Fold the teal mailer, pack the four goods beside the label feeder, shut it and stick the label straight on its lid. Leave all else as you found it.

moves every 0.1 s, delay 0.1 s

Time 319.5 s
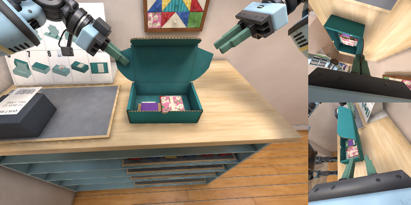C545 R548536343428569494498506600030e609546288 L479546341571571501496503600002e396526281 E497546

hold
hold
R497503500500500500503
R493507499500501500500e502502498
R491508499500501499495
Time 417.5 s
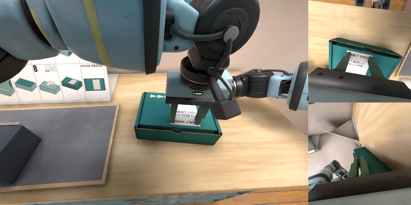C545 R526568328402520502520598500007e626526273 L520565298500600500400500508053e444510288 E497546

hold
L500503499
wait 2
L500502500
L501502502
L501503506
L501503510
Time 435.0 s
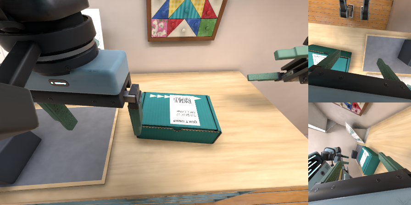C545 R571542324403518513522583551110e644534242 L479546280500600500400500508110e403505277 E497546

hold
hold
hold
hold
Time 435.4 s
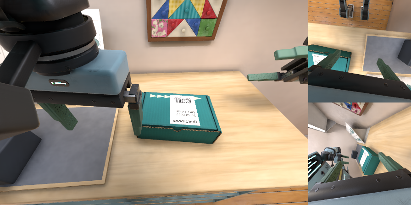C545 R571542324403518513522583551110e644534242 L479546280500600500400500508110e403505277 E497546

hold
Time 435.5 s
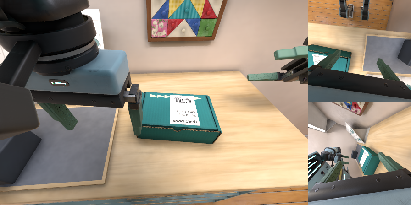C545 R571542324403518513522583551110e644534242 L479546280500600500400500508110e403505277 E497546

hold
hold
hold
hold
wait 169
done
